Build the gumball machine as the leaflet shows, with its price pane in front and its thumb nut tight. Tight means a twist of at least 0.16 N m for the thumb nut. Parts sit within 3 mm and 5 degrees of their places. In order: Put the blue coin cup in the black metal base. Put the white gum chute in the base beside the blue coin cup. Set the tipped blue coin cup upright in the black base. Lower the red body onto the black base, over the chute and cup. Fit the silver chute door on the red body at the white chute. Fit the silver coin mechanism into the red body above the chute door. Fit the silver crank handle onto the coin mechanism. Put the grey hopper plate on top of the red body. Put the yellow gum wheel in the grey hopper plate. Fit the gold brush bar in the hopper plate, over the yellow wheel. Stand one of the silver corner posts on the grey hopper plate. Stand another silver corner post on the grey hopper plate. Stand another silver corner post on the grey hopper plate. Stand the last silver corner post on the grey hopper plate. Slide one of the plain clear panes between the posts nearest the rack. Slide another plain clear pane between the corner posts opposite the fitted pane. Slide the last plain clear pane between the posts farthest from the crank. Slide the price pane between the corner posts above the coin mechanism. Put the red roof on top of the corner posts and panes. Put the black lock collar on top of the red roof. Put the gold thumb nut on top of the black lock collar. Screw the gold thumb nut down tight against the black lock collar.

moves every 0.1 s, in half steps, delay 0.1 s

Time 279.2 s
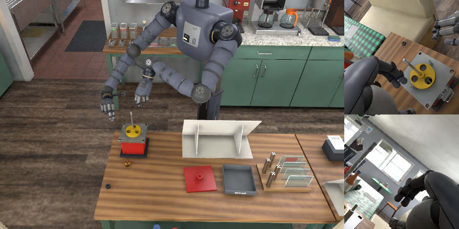C541 R415749532515561422520421442027t515526624i524568625m507567625r490540566l479540559e438698637 L459725544501599516549486586044t515482624i523425626m506424625r490459566l479461560e535690512

L502500534509532495500
L501502533509532495500
L499502531507532497500
L498502530506532495500
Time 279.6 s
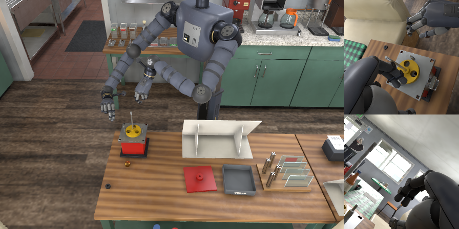C541 R415749532515561422520421442027t515526624i524568625m507567625r490540566l479540559e438698637 L459725552509597520568479570044t515483624i523425626m506424625r490459566l479461560e535689511

L497502525505526496500
L498504520506520498500
L499504511504512499500
hold
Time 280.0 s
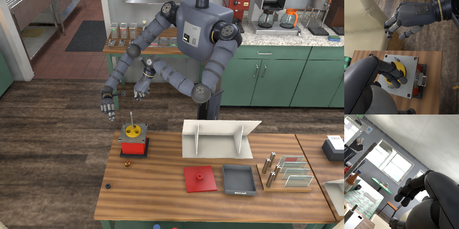C541 R415749532515561422520421442027t515526624i524568625m507567625r490540566l479540559e438698637 L459726557516596522579474556044t515483624i523425626m506424625r490459566l479461560e535689512

hold
L500500500500500500500
B500500498
B500500493
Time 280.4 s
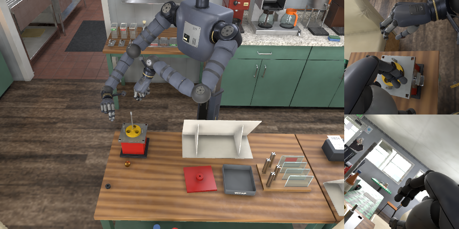C541 R415749532515561422520421442027t515526624i524568625m507567625r490540566l479540559e438698637 L459726557516596522579474555044t515483624i523425626m506424625r490459566l479461560e534689512

B500500486
B500500479
L500498503e496494495 B500500472
R500500503 B500500466
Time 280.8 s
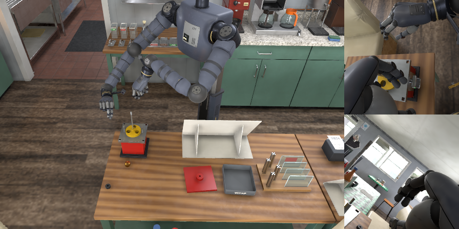C541 R410749540510561421516421441027t515526624i524568625m507567625r490540566l479540559e439698644 L455726562517596521583474550044t515483624i523425626m506424625r490459566l479461560e527689512

R498500504 L500500503 B500500460
B500500455
B500500449
B500500444
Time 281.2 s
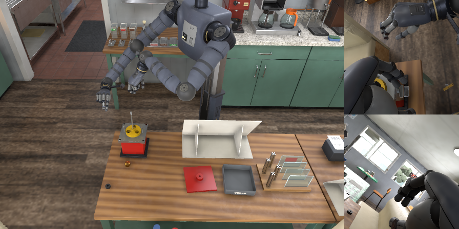C541 R399749560499561421508421439027t515526624i524568625m507567625r490540566l479540559e442698659 L448726576520596518589474538044t515483624i523425626m506424625r490459566l479461560e512688516

B500500439
B500500435
R500500503 B500500431
B500500427
